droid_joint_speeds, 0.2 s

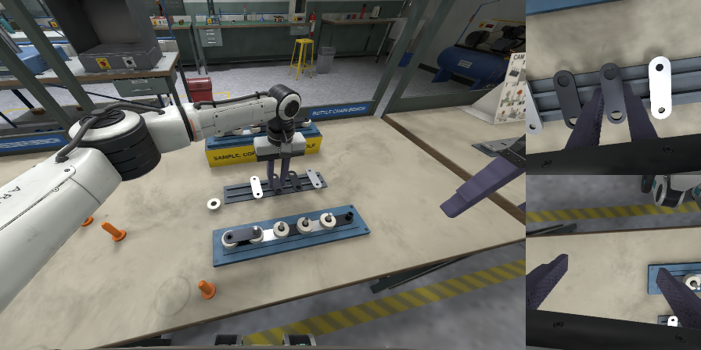R joints 110 85 -80 120 -72 114 -140, 315 -389 198, 0 0 -100, 0 100 0, 128. L joints 88 -2 -91 58 89 -88 72, 523 -43 28, -1 0 -100, -21 98 0, 28. Torso joints 332. Base. Camera 150 0 452, 69 0 -72, 0 -100 0

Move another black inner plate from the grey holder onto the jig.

[0.00, 0.01, 0.00, 0.01, 0.00, 0.00, 0.00, 0.00, 0.05, 0.02, 0.04, 0.04, 0.02, -0.06, 0.02, 0.87, 0.000, 0.000, 0.000, 0.00]
